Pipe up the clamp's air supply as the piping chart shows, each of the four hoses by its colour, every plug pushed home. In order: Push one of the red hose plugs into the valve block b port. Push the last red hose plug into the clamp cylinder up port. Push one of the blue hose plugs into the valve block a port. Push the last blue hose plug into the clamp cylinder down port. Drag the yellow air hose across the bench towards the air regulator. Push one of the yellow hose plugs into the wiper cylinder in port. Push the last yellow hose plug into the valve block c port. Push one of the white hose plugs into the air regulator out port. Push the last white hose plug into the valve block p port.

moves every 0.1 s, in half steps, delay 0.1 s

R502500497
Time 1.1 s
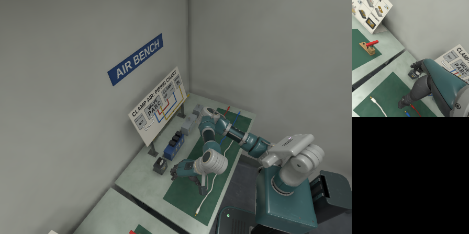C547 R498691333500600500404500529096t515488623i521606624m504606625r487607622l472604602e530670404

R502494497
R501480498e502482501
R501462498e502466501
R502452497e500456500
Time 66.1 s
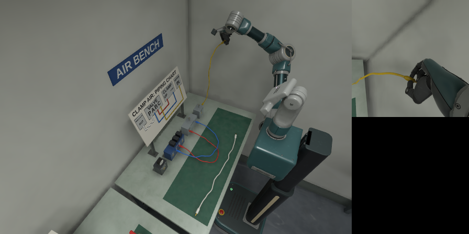C547 R565629522522596520476486596000t517537605i518558607m506545563r490542556l478541551e632627474

hold
hold
hold
hold
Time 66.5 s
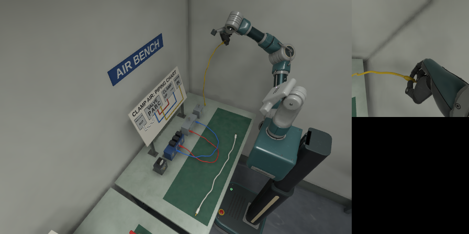C547 R565629522522596519476486596000t517537605i518558607m506545563r490542556l478541551e632627474

R500500497
R500502500
hold
hold
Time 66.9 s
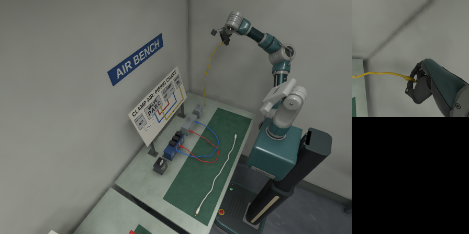C547 R565630522522596519476486596000t517537605i518558607m506545563r490542556l478541551e632627474

hold
hold
hold
B499501500
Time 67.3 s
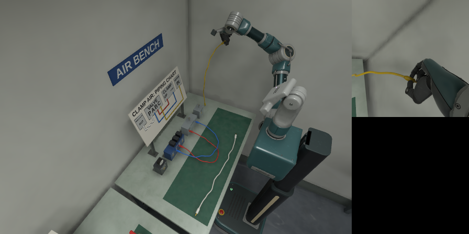C547 R565630522522596519476486596000t517537605i518558607m506545563r490542556l478541551e632627474

B493506500
B483516499
B471526499
R504490483501500502500 B462534498
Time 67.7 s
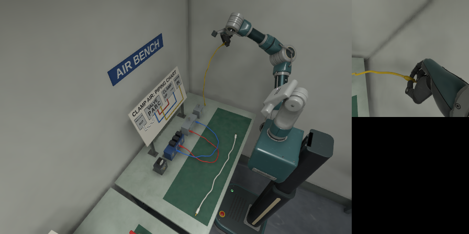C547 R567631515522596519476487596000t517537605i518558607m506545563r490542556l478541551e634627466

R502492487 B457538498
B459537498
B465531499
B475522499
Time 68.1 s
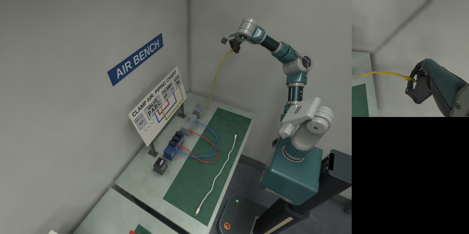C547 R575629491522596520476486596000t517537605i518558607m506545563r490542556l478541551e641627444

B488511500
R498504504
hold
hold
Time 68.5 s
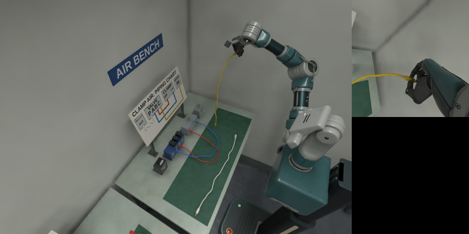C547 R576630489522596519477486596000t517537605i518558607m506545563r490542556l478541551e642628440

hold
hold
hold
hold
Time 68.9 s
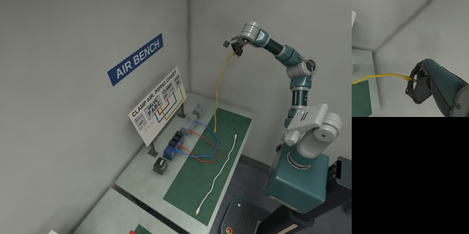C547 R576630488522596519476486596000t517537605i518558607m506545563r490542556l478541551e642627440

hold
R500498497
hold
hold
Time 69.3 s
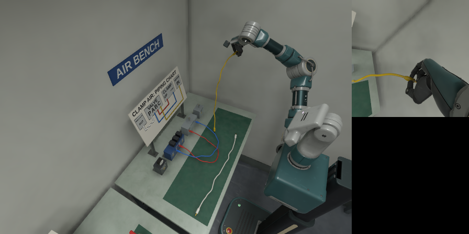C547 R576630489522596519476486596000t517537605i518558607m506545563r490542556l478541551e642627440

hold
hold
hold
R506498500500502500500
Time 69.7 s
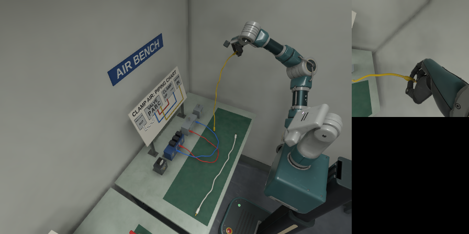C547 R576630488522596519476486596000t517537605i518558607m506545563r490542556l478541551e642627440

R510498505501506502500
R515496508501508502500
R519494513500510503500
R526494518500514503500
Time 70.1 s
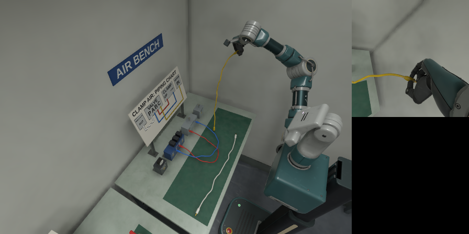C547 R578629491522596518482486597000t517537605i518558607m506545563r490542556l478541551e642628440

R529494522500518503500
R533492527501520502500
R536490530501520502500
R537490531500520503500
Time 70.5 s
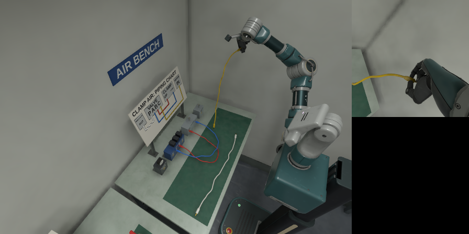C547 R585628497523596515496486599000t517537605i518558607m506545563r490542556l478541551e642628440

R537492531500522503500
R535492528501520502500
R531492524501518502500
R527494519501516502500t503517489
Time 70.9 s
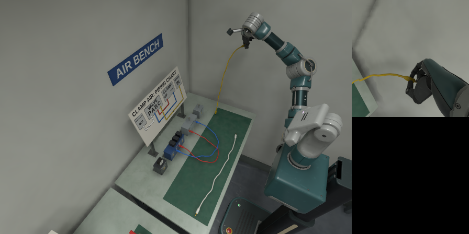C547 R592627504523597511510486599000t517537605i518558607m506545563r490542556l478541551e641627440

R521496516501512502500e492510509
R516496513501508502500
R513496510500506500500
R507496502500504500500
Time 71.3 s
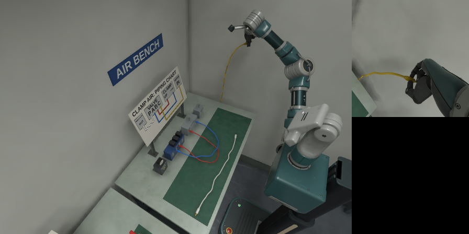C547 R596626508523597510517486598000t517537605i518558607m506545563r490542556l478541551e640628441

hold
hold
hold
hold
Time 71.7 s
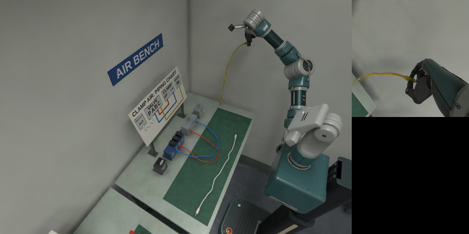C547 R596626508523597510518486597000t517537605i518558607m506545563r490542556l478541551e639628441

hold
hold
R502498496
hold
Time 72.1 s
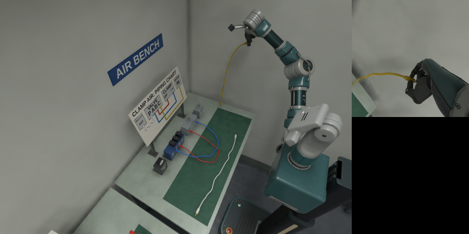C547 R596626508523597510518486597000t517537605i518558607m506545563r490542556l478541551e639628441

hold
hold
hold
hold
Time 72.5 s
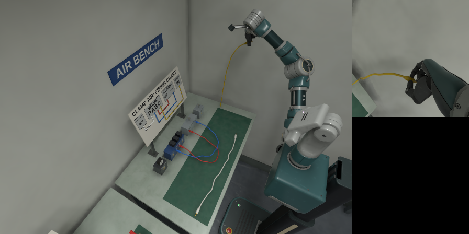C547 R596626508523597510518486597000t517537605i518558607m506545563r490542556l478541551e639628441

hold
hold
hold
hold
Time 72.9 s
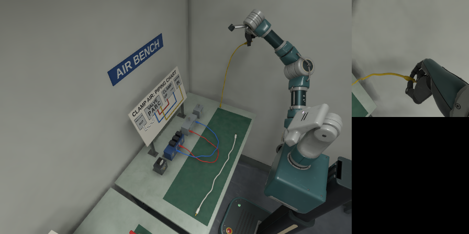C547 R596626508523597510518486597000t517537605i518558607m506545563r490542556l478541551e639628441

hold
hold
hold
hold
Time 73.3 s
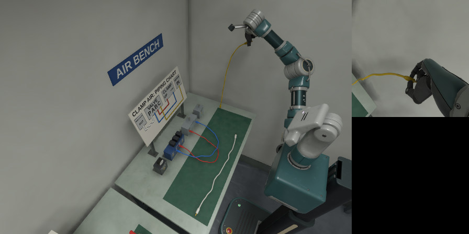C547 R596626508523597510518486597000t517537605i518558607m506545563r490542556l478541551e639628441

hold
hold
hold
hold
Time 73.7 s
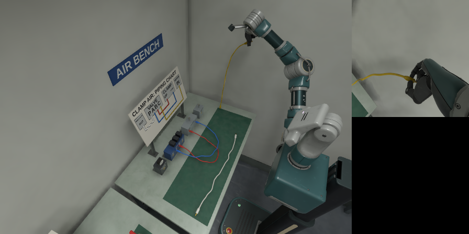C547 R596626508523597510518486597000t517537605i518558607m506545563r490542556l478541551e639628441

hold
hold
hold
hold
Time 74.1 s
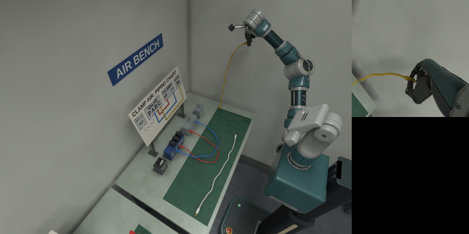C547 R596626508523597510518486597000t517537605i518558607m506545563r490542556l478541551e639628441

hold
hold
hold
hold
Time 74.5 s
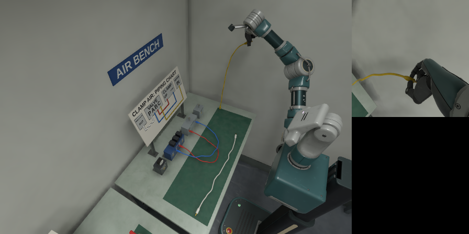C547 R596626508523597510518486597000t517537605i518558607m506545563r490542556l478541551e639628441

hold
hold
hold
hold
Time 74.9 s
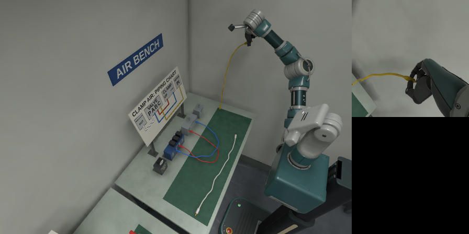C547 R596626508523597510518486597000t517537605i518558607m506545563r490542556l478541551e639628441

hold
hold
Rt503517488i504483490
hold
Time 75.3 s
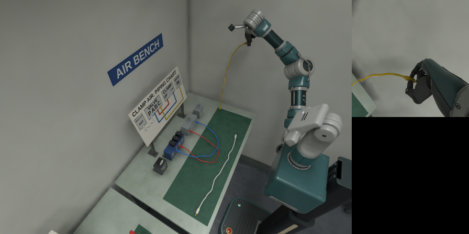C547 R596626508523597510518486597000t517537605i518558607m506545563r490542556l478541551e639628441

hold
hold
hold
hold
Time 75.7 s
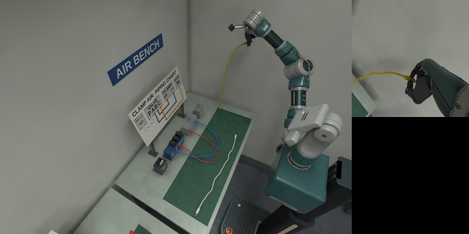C547 R596626508523597510518486597000t518537605i518558607m506545563r490542556l478541551e639628441

hold
hold
hold
hold
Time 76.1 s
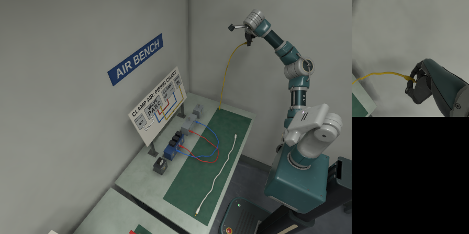C547 R596626508523597510518486597000t518537605i518558607m506545563r490542556l478541551e639628441

hold
hold
hold
hold
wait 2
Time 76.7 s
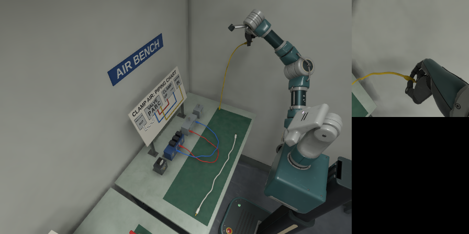C547 R596626508523597510518486597000t518537605i518558607m506545563r490542556l478541551e639628441

R498512494
R494528490
R485550476
R473570462500502500500
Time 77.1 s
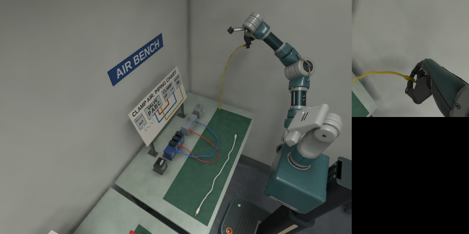C547 R594632506523597510518486597000t518537605i518558607m506545563r490542556l478541551e642631443

R462584446500514503500e512528514
R453586433498526507500e500498500
R447582419498532507500e489470484
R446576412498534507500e475458477
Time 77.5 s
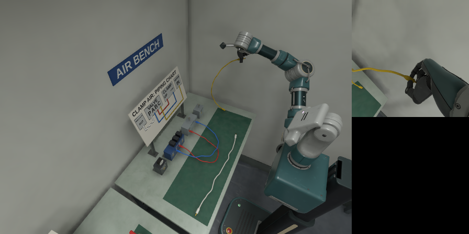C547 R585650493521598506533487594000t518537605i518558607m506545563r490542556l478541551e643631443

R445574411498534507500e462458477
R443572412498534507500e449462480
R442570410498534507500e439470484
R439568410498534507500e431480488
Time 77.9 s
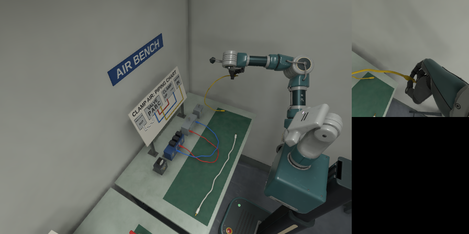C547 R573666475518598501555489583000t518537605i518558607m506545563r490542556l478541551e632623438

R439564410500534506500e424488488
R438564409501534507500e420494490
R439564407501534507500e418500491
R439564407500534506500e416504491
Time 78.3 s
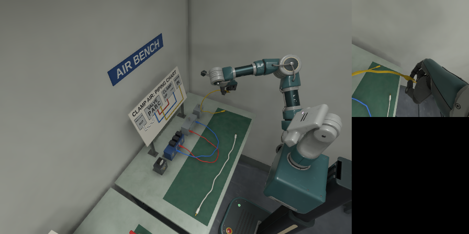C547 R560680456514599499574491567000t518537605i518558607m506545563r490542556l478541551e616621436

R440564409500536506500e412510486
R439566410500536506500e412514483
R438566409500536506500e411520479
R438568409501534504500e411526476
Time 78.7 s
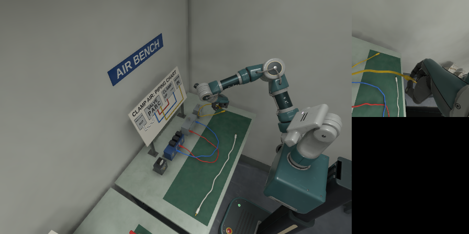C547 R548694437511599496589492545000t518537605i518558607m506545563r490542556l478541551e597623431

R438570409502534506500e413532475
R439570410502536506500e416534472
R439570410502538506500
R437572411502536506500e423564487
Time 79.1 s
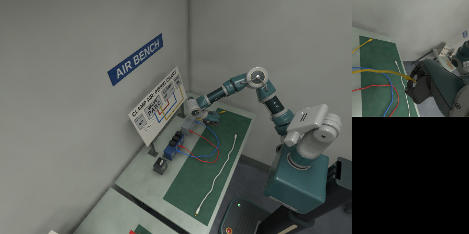C547 R536709419508600497598493521000t518537605i518558607m506545563r490542556l478541551e579630425

R437574411502536506500e431594506
R440576414502536506500e436600505
R440578414505538506500e436586484
R440576414505538506500e438584474
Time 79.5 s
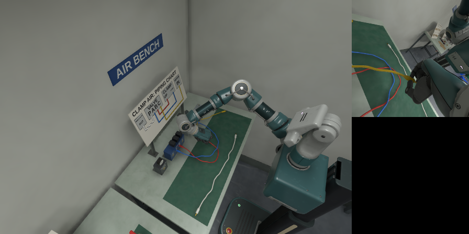C547 R523725402505600499600495494000t518537605i518558607m506545563r490542556l478541551e565647424

R440578415505538506500e443584464
R438580419505538506500e445578455
R438582421505538506500e449580449
R441586424505536506500e457598453
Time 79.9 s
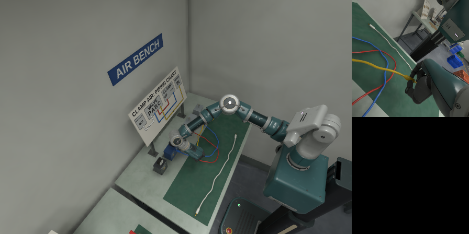C547 R511742385503600502594498467000t518537605i518558607m506545563r490542556l478541551e554664414

R443592430504524505500
R448590439
R460580453e482622439
R473570468498500504500e494616453
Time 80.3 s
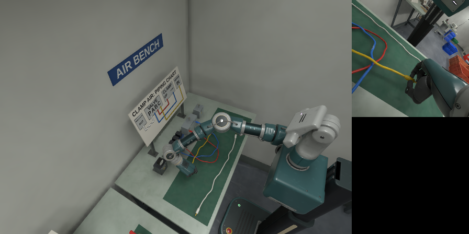C547 R501760372502600504591500458000t518537605i518558607m506545563r490542556l478541551e547686401

R485554489e500574463
R493534495t501513493i503487492e498536473
Rt500505498i501495498e501520489
Rt500499500i500500501
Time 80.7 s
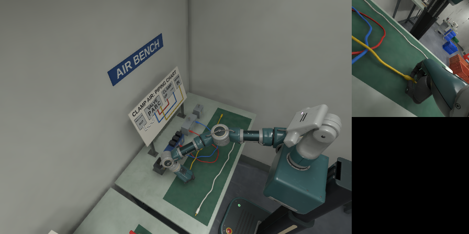C547 R499768370501600503590500457000t518537605i518558608m506545563r490542556l478541551e547696396

Rt500499500i500501500
R502500499t500498499i500501499e499510496
Rt500498500i500502499e499510496
R502498499t500494500i499505499m500500502r500499501l500499501
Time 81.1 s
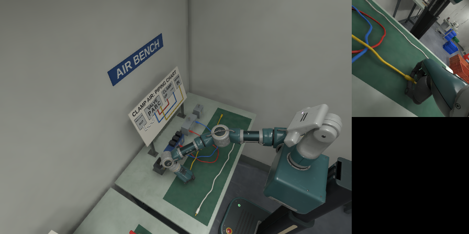C547 R499768370501600503590500457003t518534605i518560608m506545563r490542556l478541551e548698397

R502486499t499491502i499508500m500499506r500497503l500499504
R503474500t499494501i499505500m500500506r500498506l500499503
R503466500m500500506l501499506
R503464500m500500505r500500503l501499504
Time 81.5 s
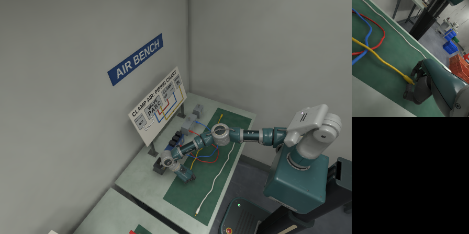C547 R499764371501600503590501457014t517527606i517567608m506544569r490540561l478540555e548695399

R502476499m500499504r500500502l501499504
Rm500500503r500500502
Rr500500502
Rm500500501r500500502
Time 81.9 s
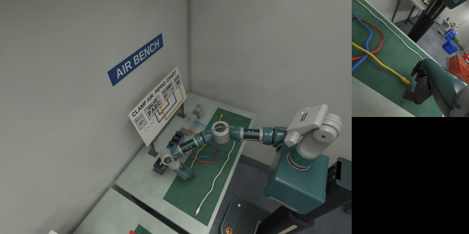C547 R499761371501600503590501457014t517527606i517567608m506544574r490540565l479539559e548694400

Rr500500502
hold
R503500500
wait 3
R508484506
R516470518
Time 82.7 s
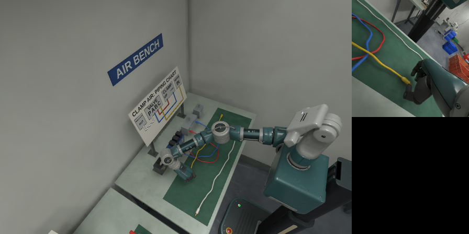C547 R499761371501600503590501457013t517527606i517567608m506543574r490540566l479539559e548693401

R532460549
R549462579
R560468601502502499500
R564474606
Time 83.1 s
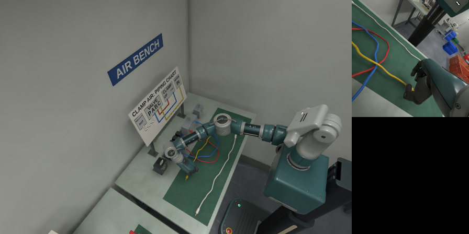C547 R506753383501600504590501457013t517527606i517567608m506543574r490540566l479539559e556688419

R564482606503500497500e562476584
R564488606503500497500e560466573
R564492606e562472566
R564494608503502497500e564480559
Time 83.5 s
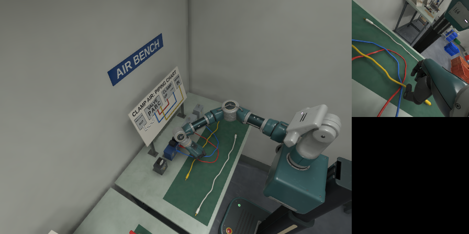C547 R519750406501600505590501457013t517527606i517567608m506543574r490540566l479539559e570682436

R564500609505502496500
R564500609505502496500
R566504604505500496500e558476540
R566502604505500496500e556472531
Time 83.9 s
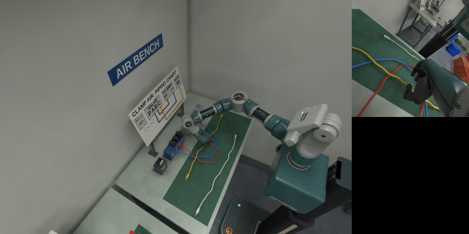C547 R533750430503600507590500456013t517527606i517567608m506543574r490540566l479539559e584678447

R566500604506502498500e557484530
R566502604e557496527
R564504606504502499500
R564506606505502496500
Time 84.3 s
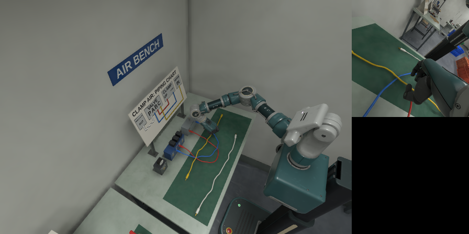C547 R547751452504599510589500455013t517527606i517567608m506543574r490540566l479539559e597676453

R563508604505500496500
R564510603506500498500
R563514604
R560520601504500499500
